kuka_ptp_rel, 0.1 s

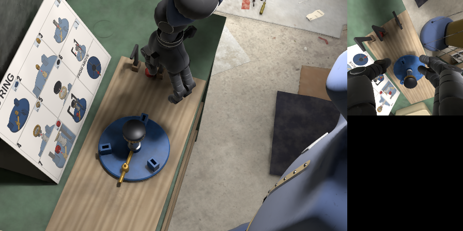R joints 132 21 -109 127 -64 29 26, 543 9 194, 1 1 -100, -98 18 -1, 69, tips 0 -47 176, 15 45 178, -15 45 178. Torso joints 582. Camera 103 640 1428, 26 -40 -88, -78 -62 6

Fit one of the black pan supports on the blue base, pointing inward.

PTP_REL {A1 0.56, A2 2.28, A3 -1.40, A4 1.12, A5 -0.07, A6 -0.52, A7 -8.55}
GRIP(69.7)
